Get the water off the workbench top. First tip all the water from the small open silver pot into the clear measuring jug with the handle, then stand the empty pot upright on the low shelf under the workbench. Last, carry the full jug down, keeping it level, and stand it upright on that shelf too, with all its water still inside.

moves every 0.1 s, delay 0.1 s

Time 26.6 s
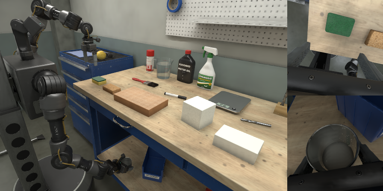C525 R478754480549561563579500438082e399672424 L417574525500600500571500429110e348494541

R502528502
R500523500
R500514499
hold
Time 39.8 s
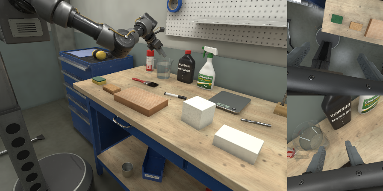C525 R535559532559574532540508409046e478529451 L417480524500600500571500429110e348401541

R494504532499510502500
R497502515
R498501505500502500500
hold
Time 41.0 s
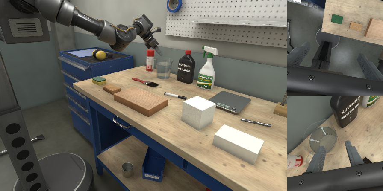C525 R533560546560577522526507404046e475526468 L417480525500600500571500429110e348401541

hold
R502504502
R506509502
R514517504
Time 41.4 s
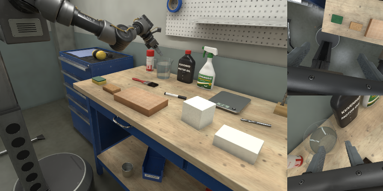C525 R533561546560577522526507404046e475526468 L417480525500600500571500429110e348401541

R519524506
R522526507
R520524507
R516519505
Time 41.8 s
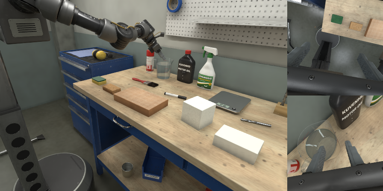C525 R540569548560577521526507404046e475523470 L417480525500600500571500429110e348401541

R513516504
R511513504
R510513504
R509511504
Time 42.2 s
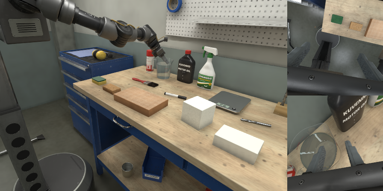C525 R546576550560577521526507404046e473521476 L417480525500600500571500429110e348401541

R507509503
R504506502
hold
hold
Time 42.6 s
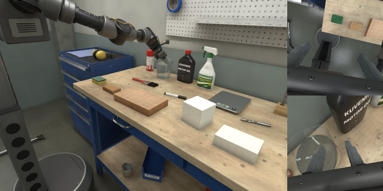C525 R548580551560577522526507404046e472520479 L417480525500600500571500429110e348401541

R500499499500500499460
R501500499500500499460
R501500500500500500460
R500500501500500500461
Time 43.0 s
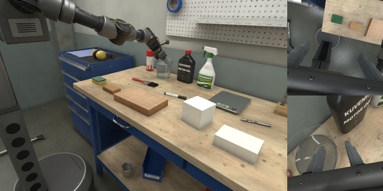C525 R548580551561576522526507404032e472520479 L417480525500600500571500429110e348401541

hold
R499500500500500500500
hold
hold
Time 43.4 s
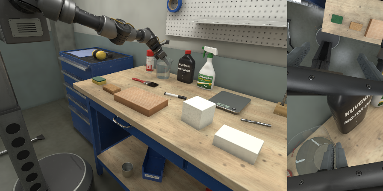C525 R548580552561576521526507404007e472520480 L417480525500600500571500429110e348401541

hold
hold
R498497498
R497494497
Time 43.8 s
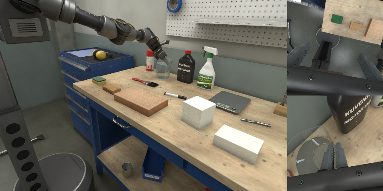C525 R548580552561576521526507404007e472520480 L417480525500600500571500429110e348401541

R495487495501499500500
R493480493e510500481
R492474493503500500500
R491470492
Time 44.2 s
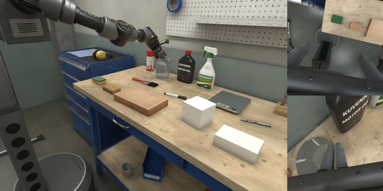C525 R547577549560577521527505404007e475521473 L418480525500600500571500429110e348401541

R492475494
R495481497
R498489499
R498493501503500500500
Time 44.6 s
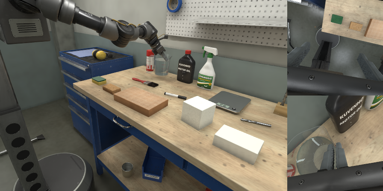C525 R545570547560577521526506404007e476521470 L417480525500600500571500429110e348401541

hold
R498495500504500500500
hold
R498495500
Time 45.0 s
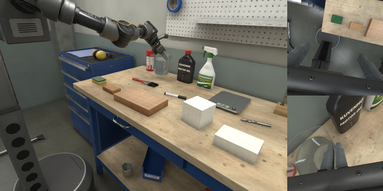C525 R545570547561576522526507404007e477521469 L417480525500600500571500429110e348401541

hold
R497495500503500500500
R496492497
R494490491503497501500
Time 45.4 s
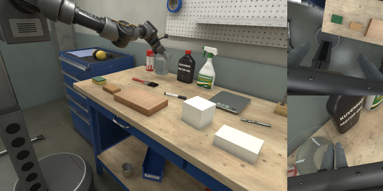C525 R545570547561576523526508404007e477522468 L417480525500600500571500429110e348401541

R493489485503493501500
R492489477503489500500
R491490471502486499500
R490489465502484499500
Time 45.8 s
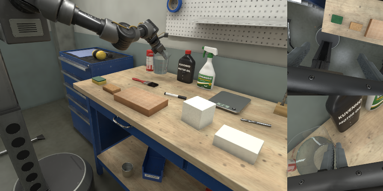C525 R542567542558577529534510406007e478524461 L417480525500600500571500429110e348401541

R489489462502482500500
R488488459502480500500e508497446
R488487458501479499500e506494446
R487487458501479499500e504492446
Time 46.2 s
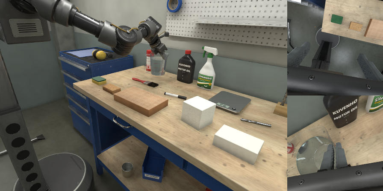C525 R539564527548576544558510419007e482524437 L417480525500600500571500429110e348401541

R486488458502480500500e501491448
R485488458502480500500e499489450
R483488459502480500500e497488452
R479489459502479500500e495487453
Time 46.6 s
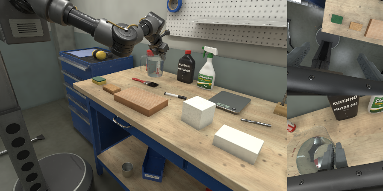C525 R534561513536576554576509435007e482522422 L417480525500600500571500429110e348401541

R474491460502480500500e493487454
R468492460502479500500e491484453
R463493461502479501500e490482455
R458493462501479501500e488480456
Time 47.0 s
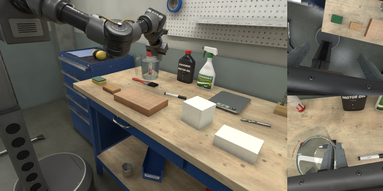C525 R524559496519576563592509462007e479516400 L417480525500600500571500429110e348401541

R453495462501479501500e486477456
R449496464501480501500e485472457
R447497465501480501500e484466458
R446497465501480501500e486456462
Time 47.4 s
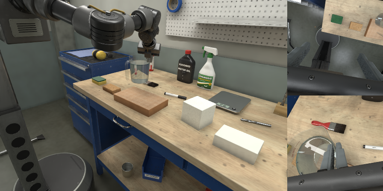C525 R510558484504575566598508484007e474509387 L417480525500600500571500429110e348401541

R445497464500479501500e488445467
R444497464500479502500e490429476 Le500500500
R443497464500479502500e493421488 Le500500501
R443497462500479502500e491420494
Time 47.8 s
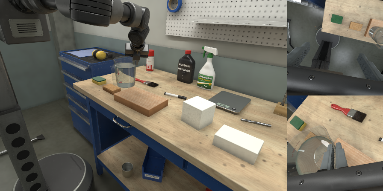C525 R488558471486575564599508513007e468484373 L417480524500600500571500429110e348401541

R439498458499478502500
R444497463500479502500
R446497463500480502500
R447501464499481502500
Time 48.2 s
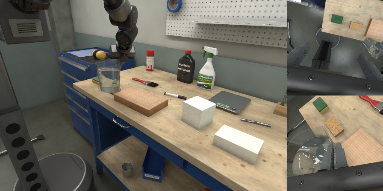C525 R467558457469575558592507539007e465462373 L417480525500600500571500429110e349401541

R448507465499483502500
R452517470499487502500
R458530476
R467541485499501502500
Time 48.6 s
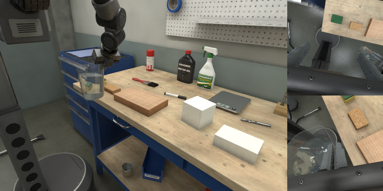C525 R451561446459575552583506556006e463458373 L417480524500600500571500429110e349401541

R476549492498507503500
R484554497498511503500
R487555500499512503500
R488555500499513502500
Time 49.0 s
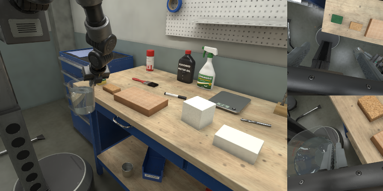C525 R440583442463575555587507549006e466479370 L417480524500600500571500429110e348401541

R487555501499513502500
R488553501498513502500
R489550501499512502500
R490543500499510502500
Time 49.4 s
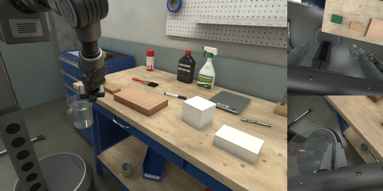C525 R437602443472575560593507535006e464496370 L417480524500600500571500429110e348401541

R492535500499508502500
R494525500499507503500
R496515500499505503500
R497507499
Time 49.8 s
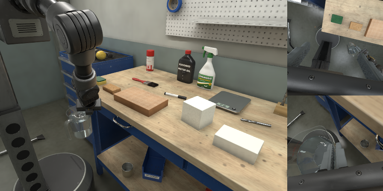C525 R434619443480575563597507523006e459512370 L417480524500600500571500429110e348401541

hold
hold
hold
R499497500499500502500
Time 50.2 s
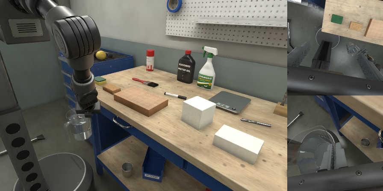C525 R433621443480575563597508522006e459513370 L417480525500600500571500429110e348401541

R498497500499500503500
hold
R499497500 L499501500
R500501500e500501499 L499504500e499503499
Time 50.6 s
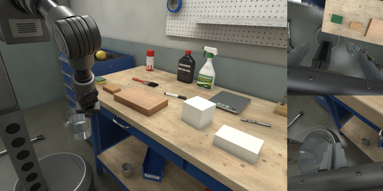C525 R433621443479576562597509522006e459513370 L417480525500600500571500429110e349401541

R499505500e500506499 L499508500e499508499
R499511499e500511499 L499513501e499514500
R499514499e501515500 L499517500e500518500
R499519499499500502500e501519500 L499521501e500521501
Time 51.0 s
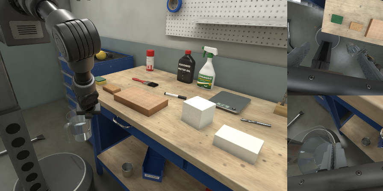C525 R433624443479576562597509521006e458518369 L417484524500600500571500429110e348405541

R499523500e501523500 L499526501e501524501
R499527500e500527501 L499530501e502526502
R499525500e500525501 L499528500e501525501
R498522499e501522500 L499524500e500524500
